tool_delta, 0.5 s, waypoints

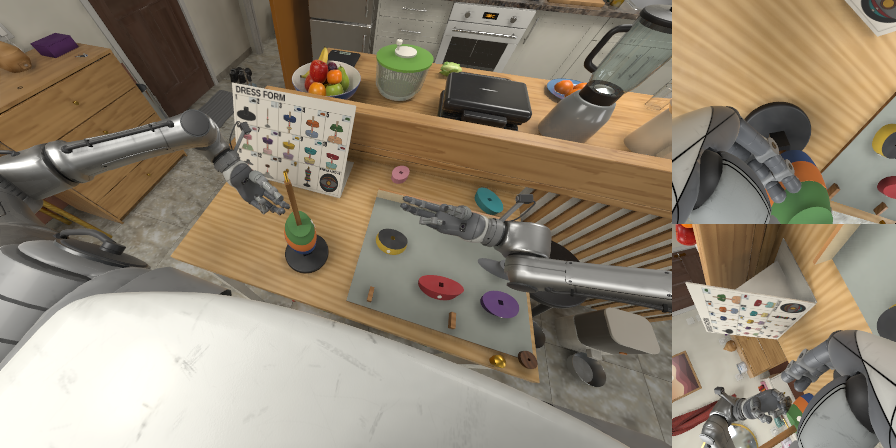R 201 412 300, -87 -49 3, -39 72 58, 101, tips 9 -7 134, 25 110 135, 7 110 135, -11 44 71. L -141 467 343, 81 7 -58, 6 -100 -4, 31, tips 13 -19 134, 25 -66 137, 7 -67 137, -11 -43 72. Base. Camera 655, 0 86 52, 100 0 0

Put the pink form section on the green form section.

R500500499500499499499t500500500i500499500m500500500r500500499 L501499490500501500496t501496500i500500500m500501500r500500500 B500500500
